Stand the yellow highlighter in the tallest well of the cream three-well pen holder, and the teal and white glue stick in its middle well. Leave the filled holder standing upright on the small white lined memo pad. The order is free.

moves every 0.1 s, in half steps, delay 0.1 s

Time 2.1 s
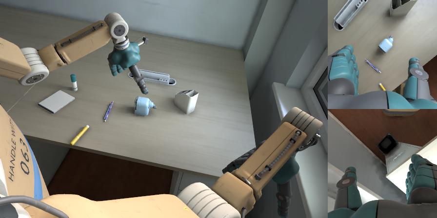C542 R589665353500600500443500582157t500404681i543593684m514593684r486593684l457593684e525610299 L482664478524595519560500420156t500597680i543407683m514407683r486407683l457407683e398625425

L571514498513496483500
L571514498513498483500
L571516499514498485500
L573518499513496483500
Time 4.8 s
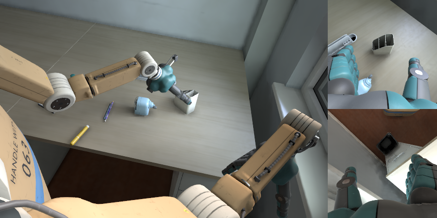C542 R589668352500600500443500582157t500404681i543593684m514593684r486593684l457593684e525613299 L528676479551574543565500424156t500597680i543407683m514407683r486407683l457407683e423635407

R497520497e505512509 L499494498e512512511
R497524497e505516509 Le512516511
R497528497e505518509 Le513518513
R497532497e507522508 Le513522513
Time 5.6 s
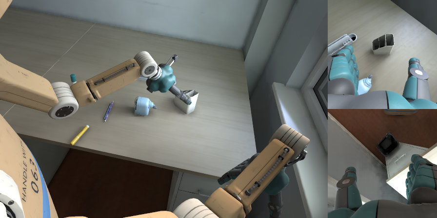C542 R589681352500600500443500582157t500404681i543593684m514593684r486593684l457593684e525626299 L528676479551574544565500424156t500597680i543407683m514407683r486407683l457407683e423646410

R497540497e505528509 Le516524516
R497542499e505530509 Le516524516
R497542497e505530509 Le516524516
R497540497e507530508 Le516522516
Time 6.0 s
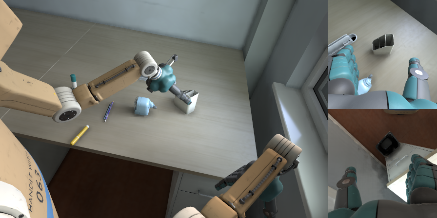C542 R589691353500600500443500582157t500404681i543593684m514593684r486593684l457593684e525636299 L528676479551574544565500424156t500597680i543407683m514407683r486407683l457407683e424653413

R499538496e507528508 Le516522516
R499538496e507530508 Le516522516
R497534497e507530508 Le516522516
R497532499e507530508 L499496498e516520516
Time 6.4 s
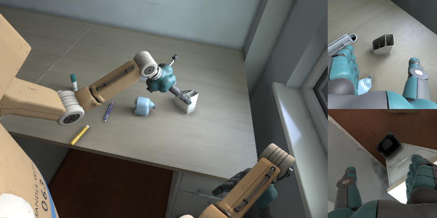C542 R589701352500600500443500582157t500404681i543593684m514593684r486593684l457593684e526645299 L528676480551574544565500424156t500597680i543407683m514407683r486407683l457407683e425659416

R497530497e507530508 Le516522516
R497526497e509530508 Le516520516
R499524496e509524508 Le515516514
R499520498e507514508 L499498496e514512510
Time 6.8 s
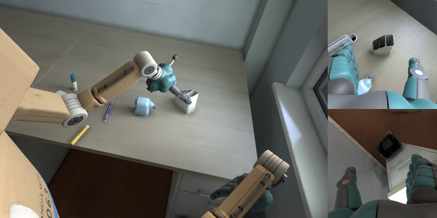C542 R589709352500600500443500582157t500404681i543593684m514593684r486593684l457593684e526657299 L528676480551574544565500424156t500597680i543407683m514407683r486407683l457407683e427666420

R497514499e507508508 Le513506506
R497512497e505504509
R497508497e505500509
hold
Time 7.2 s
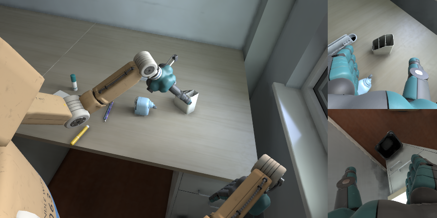C542 R589713352500600500443500582157t500404681i543593684m514593684r486593684l457593684e526660299 L528676479551574544565500424156t500597680i543407683m514407683r486407683l457407683e428668421

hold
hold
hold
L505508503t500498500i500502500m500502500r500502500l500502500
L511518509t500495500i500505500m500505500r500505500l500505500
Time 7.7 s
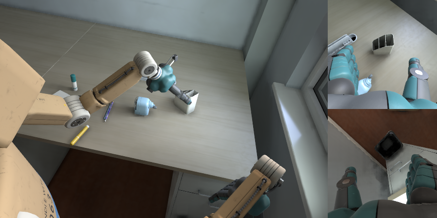C542 R589713352500600500443500582157t500404681i543593684m514593684r486593684l457593684e526660299 L528676479551574544565500424156t500597680i543407683m514407683r486407683l457407683e428668421

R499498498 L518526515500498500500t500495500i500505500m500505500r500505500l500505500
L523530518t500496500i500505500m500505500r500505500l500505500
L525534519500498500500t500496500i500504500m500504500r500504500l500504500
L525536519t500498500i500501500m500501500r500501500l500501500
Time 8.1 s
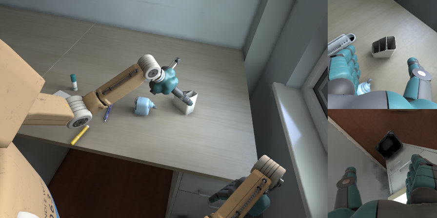C542 R589713353500600500443500582157t500404681i543593684m514593684r486593684l457593684e526660299 L533683484550575544566500424152t500591681i543413684m514413684r486413684l457413684e432667420

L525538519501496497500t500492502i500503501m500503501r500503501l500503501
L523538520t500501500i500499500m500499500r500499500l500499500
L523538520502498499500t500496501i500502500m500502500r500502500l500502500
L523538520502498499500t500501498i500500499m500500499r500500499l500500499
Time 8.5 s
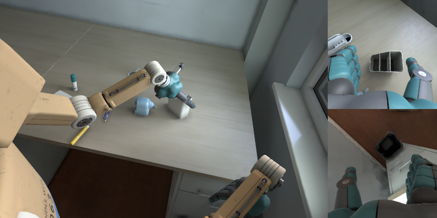C542 R589713352500600500443500582157t500404681i543593684m514593684r486593684l457593684e526660299 L539693489550575545567500426147t500588682i543415684m514415684r486415684l457415684e437665419

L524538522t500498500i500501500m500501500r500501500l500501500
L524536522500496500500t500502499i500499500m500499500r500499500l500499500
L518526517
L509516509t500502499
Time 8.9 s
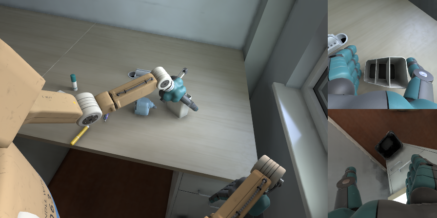C542 R589713352500600500443500582157t500404681i543593684m514593684r486593684l457593684e526660299 L544701494549575545568500427146t500587681i543415684m514415684r486415684l457415684e441661419

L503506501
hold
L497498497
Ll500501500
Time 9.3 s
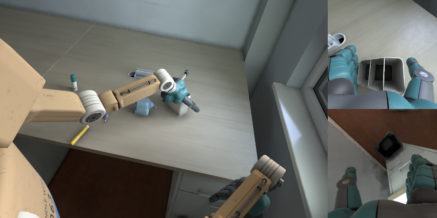C542 R589713352500600500443500582157t500404681i543593684m514593684r486593684l457593684e526660299 L546703495548575546569500427148t500589680i543414684m514414684r486414684l457414684e444659419

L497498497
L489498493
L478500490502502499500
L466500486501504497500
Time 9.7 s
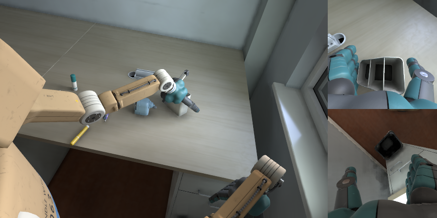C542 R589713352500600500443500582157t500404681i543593684m514593684r486593684l457593684e526660299 L545704495548575546569500427148t500589680i543414684m514414684r486414684l457414684e443660419

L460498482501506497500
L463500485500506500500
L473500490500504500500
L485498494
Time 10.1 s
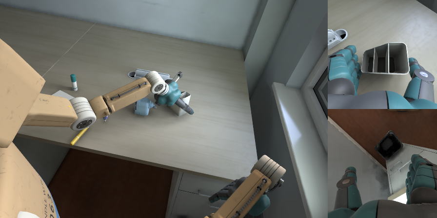C542 R589713352500600500443500582157t500404681i543593684m514593684r486593684l457593684e526660299 L538705492551574545566500425148t500589680i543414684m514414684r486414684l457414684e434668418

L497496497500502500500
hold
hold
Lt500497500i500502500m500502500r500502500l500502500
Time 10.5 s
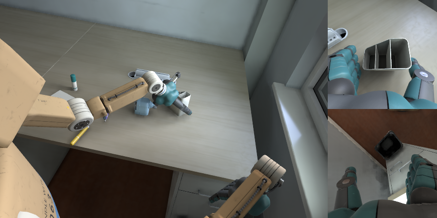C542 R589713353500600500443500582157t500404681i543593684m514593684r486593684l457593684e526660299 L536705491551574544565500424148t500589680i543415684m514415684r486415684l457415684e432669418

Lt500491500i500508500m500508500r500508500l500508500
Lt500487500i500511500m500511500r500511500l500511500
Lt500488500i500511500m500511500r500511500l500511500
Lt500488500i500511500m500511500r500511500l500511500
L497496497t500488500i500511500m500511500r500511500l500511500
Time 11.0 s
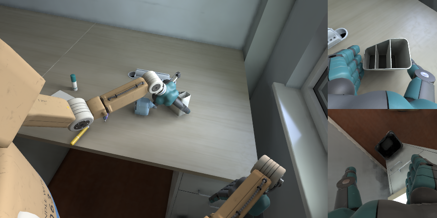C542 R589713352500600500443500582157t500404681i543593684m514593684r486593684l457593684e526660299 L536705491551574544565500424122t500575680i543428684m514428684r486428684l457428684e432669418

Lt500488500i500511500m500511500r500511500l500511500
Lt500488500i500511500m500511500r500511500l500511500
Lt500498500i500499500m500499500r500499500l500499500
Lt500493501i500501500m500500499r500500499l500500499
Lt500485500i500503500m500503500r500503500l500503500
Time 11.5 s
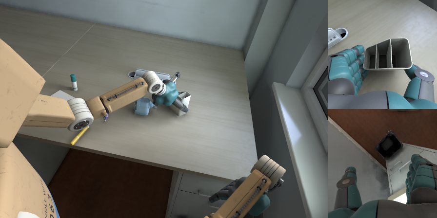C542 R589713352500600500443500582157t500404681i543593684m514593684r486593684l457593684e526660299 L536705491551574544565500424105t500567680i543436684m514436684r486436684l457436684e432669418

Lt500480500i500507500m500508500r500508500l500507500
hold
Lt500480499i500511500m500512500r500512500l500511500
Lt500480499
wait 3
R497492497 L499488498
R497478497e505470509 L500474500e513470502
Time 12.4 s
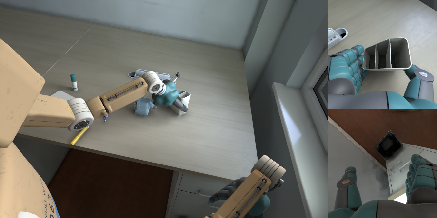C542 R589713352500600500443500582157t500404681i543593684m514593684r486593684l457593684e526660299 L536705491551574544565500424101t500564680i543437683m514437683r486437683l457437683e432669418

R497460499e503450509 L498458501e513452502
R499448498e505440509 L497446499e513444500
R497448497e505442509 L496446495e513446500
R497452497e505442509 L499452496e513448500
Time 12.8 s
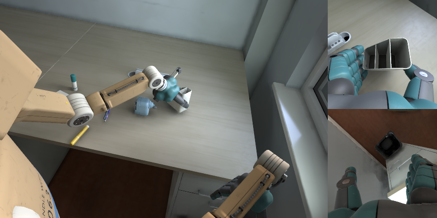C542 R589704352500600500443500582157t500404681i543593684m514593684r486593684l457593684e526651299 L536696492551574544565500424101t500564680i543437683m514437683r486437683l457437683e432660418

R497460499e503444509 L499460498e515448499
R499472498e501448510 L499472496e513452496
Re503464509 Le511468496
R496498495 L497496497
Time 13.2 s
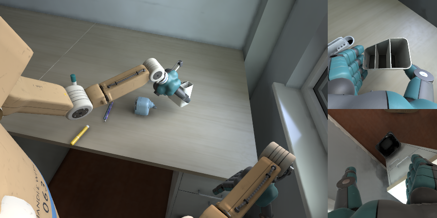C542 R589697353500600500443500582157t500404681i543593684m514593684r486593684l457593684e526644299 L536689492551574544565500424101t500564680i543437683m514437683r486437683l457437683e432653418

hold
R497494499
hold
L495490497
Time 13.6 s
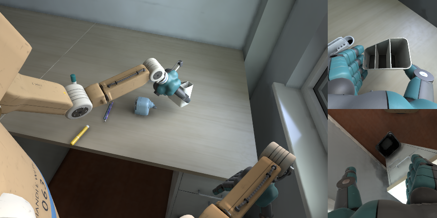C542 R589698353500600500443500582157t500404681i543593684m514593684r486593684l457593684e526644299 L536689492551574544565500424101t500564680i543437683m514437683r486437683l457437683e432652418

L491478497
L482462497500502500500
L472448497500506500500
L458446495500508500500
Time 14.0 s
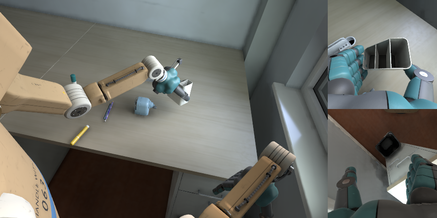C542 R589698353500600500443500582157t500404681i543593684m514593684r486593684l457593684e526644299 L534686492551574543565500424101t500564680i543437683m514437683r486437683l457437683e430652419

L446458495500512500500
L435474496498516501500
L426480499498516501500
L420484499500516500500
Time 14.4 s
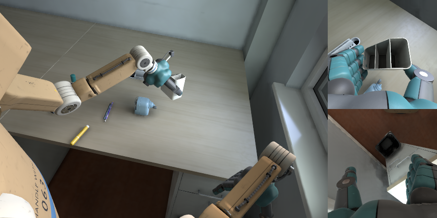C542 R589698352500600500443500582157t500404681i543593684m514593684r486593684l457593684e526644299 L523677491555574539558500418101t500564680i543437683m514437683r486437683l457437683e419654424

L419488497500518500500
L422492499498520501500
L425492502498518501500
L425494502499518498500
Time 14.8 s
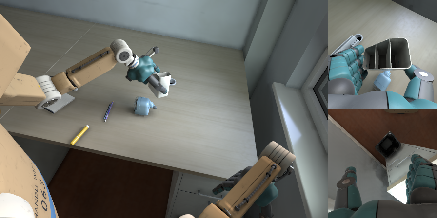C542 R589697353500600500443500582157t500404681i543593684m514593684r486593684l457593684e526644299 L504675491560574530545500411101t500564680i543437683m514437683r486437683l457437683e394652431

L426496499499518498500
L424498500500518500500
L423498498500518500500
L423498498500518500500
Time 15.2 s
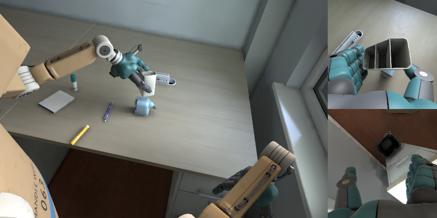C542 R589697353500600500443500582157t500404681i543593684m514593684r486593684l457593684e526643299 L488676491564574522533500406101t500564680i543437683m514437683r486437683l457437683e373645435

L423498498500518500500
L423498498498518501500
L423500498498518501500
L423500498500518500500
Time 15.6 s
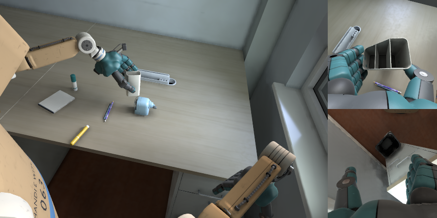C542 R589697353500600500443500582157t500404681i543593684m514593684r486593684l457593684e526643299 L473676490566574514521500402101t500564680i543437683m514437683r486437683l457437683e360636436

L423498498500518500500
L423496498500518500500
L423498496500516500500
L427498495500516500500
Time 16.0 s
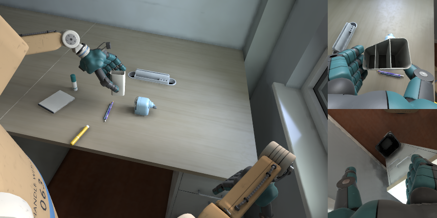C542 R589697353500600500443500582157t500404681i543593684m514593684r486593684l457593684e526643299 L457677490567574505507500400101t500564680i543437683m514437683r486437683l457437683e347622435

L424498494498516501500
L422500492498516501500
L423500492500518500500
L425500489500518500500
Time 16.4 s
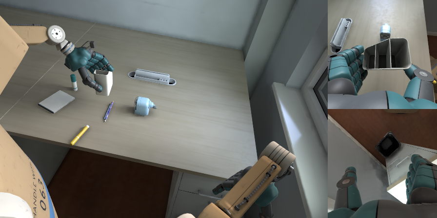C542 R589697353500600500443500582157t500404681i543593684m514593684r486593684l457593684e526643299 L440678490567574497495500400101t500564680i543437683m514437683r486437683l457437683e338609434

L423502490500516500500
L423504492500516500500
L425506491498518501500
L427508490499518503500
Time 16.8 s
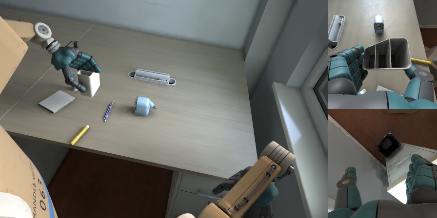C542 R589697353500600500443500582157t500404681i543593684m514593684r486593684l457593684e526643299 L422680489566574487481500402101t500564680i543437683m514437683r486437683l457437683e334600432

L427508490499516503500
L428506492500516500500
L427508495500518500500
L429510496498516501500
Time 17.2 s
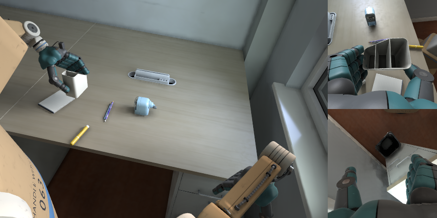C542 R589697353500600500443500582157t500404681i543593684m514593684r486593684l457593684e526643299 L408682488564574480470500404101t500564680i543437683m514437683r486437683l457437683e333600431

L433510501498514501500
L433512507501514502500
L434518509501512502500
L437524508501510502500
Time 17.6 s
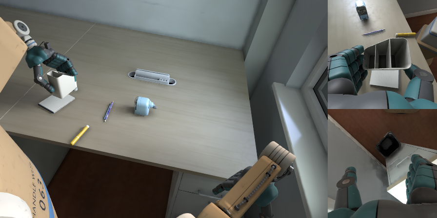C542 R589697353500600500443500582157t500404681i543593684m514593684r486593684l457593684e526643299 L390686490561574472458501409101t500564680i543437683m514437683r486437683l457437683e335610431

L452522508499508503500
L468514506499506503500
L487506500
hold
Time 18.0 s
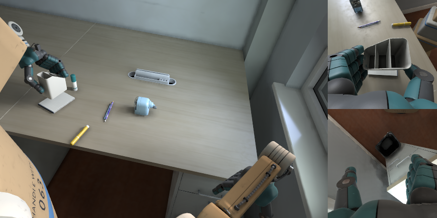C542 R589697353500600500443500582157t500404681i543593684m514593684r486593684l457593684e526643299 L381690493560574469454500411101t500564680i543437683m514437683r486437683l457437683e340617433

hold
hold
L501500496
L501508496
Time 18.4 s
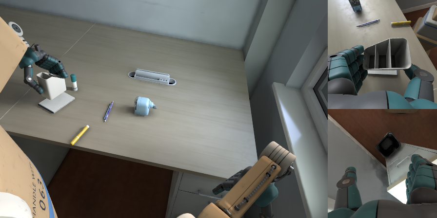C542 R589697352500600500443500582157t500404681i543593684m514593684r486593684l457593684e526643299 L381691492559574469454499411101t500564680i543437683m514437683r486437683l457437683e340617433

L503516495
L505522496
L503524495500502500500
L503524495
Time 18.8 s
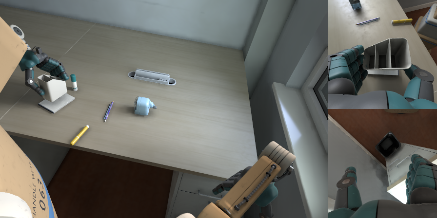C542 R589697353500600500443500582157t500404681i543593684m514593684r486593684l457593684e526643299 L382696493559574468454499411101t500564680i543437683m514437683r486437683l457437683e345622434

L504524494
L504522492
L501516491503502501500
L501510491
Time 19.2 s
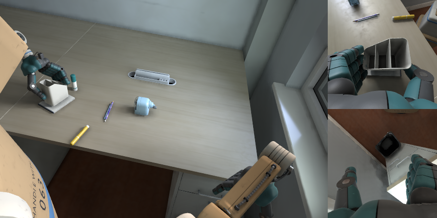C542 R589697353500600500443500582157t500404681i543593684m514593684r486593684l457593684e526643299 L382702493559574468453499412101t500564680i543437683m514437683r486437683l457437683e348626435

hold
hold
L500502494
hold
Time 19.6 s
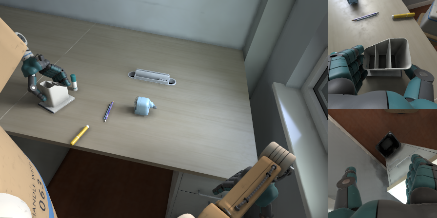C542 R589698352500600500443500582157t500404681i543593684m514593684r486593684l457593684e526643299 L382703492559574468452500412101t500564680i543437683m514437683r486437683l457437683e349627435

Lt500484499i500507500m500508500r500508500l500507500
Lt500495500i500502500m500503500r500503500l500502500
Lt500501500i500499500m500499500r500499500l500499500
Li500498500m500498500r500498500l500498500
Lt500501500i500498500m500498500r500498500l500498500
Lt500502500i500498500m500498500r500498500l500498500
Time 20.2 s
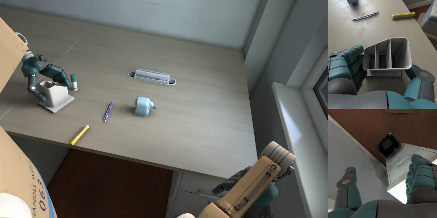C542 R589698353500600500443500582157t500404681i543593684m514593684r486593684l457593684e526643299 L382703492559574468452500412104t500566680i543436683m514436683r486436683l457436683e349627435

Lt500506500i500495500m500494500r500494500l500495500
Lt500513500i500490500m500489500r500490500l500490500
Lt500513500i500490500r500489500l500490500
Lt500509500r500493500
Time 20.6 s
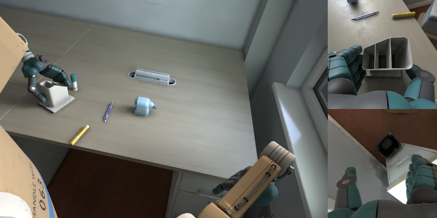C542 R589697353500600500443500582157t500404681i543593684m514593684r486593684l457593684e526643299 L382704492559574468452500412119t500573680i543428683m514428683r486428683l457428683e349627435

Lr500497500
hold
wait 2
R499492496 L500490494
R499482496e503476508 L498478494e517490507
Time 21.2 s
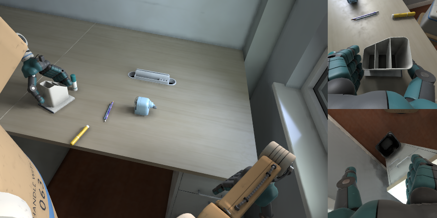C542 R589697353500600500443500582157t500404681i543593684m514593684r486593684l457593684e526643299 L382704492559574468452500412129t500579680i543424683m514424683r486424683l457424683e349627435

R499466498e501456508 L498464494e520474508
R499452498e501446510 L500450494e515464506
R499444496e503446509 L501444491e505458503
R499448496e503448509 L500446494e506460504
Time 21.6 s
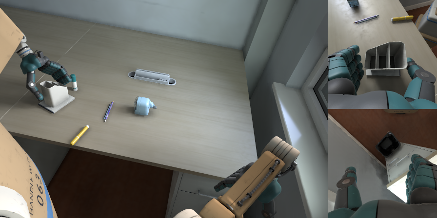C542 R589689353500600500443500582157t500404681i543593684m514593684r486593684l457593684e526634299 L382696492559574468452500412129t500579680i543424683m514424683r486424683l457424683e348618434

R499458498e501450510 L500454494e515466506
R497462497e501452508 L500458494e517468507
R499458496e501450508 L502456493e517468507
R499458496e501450508 L500454494e517466507
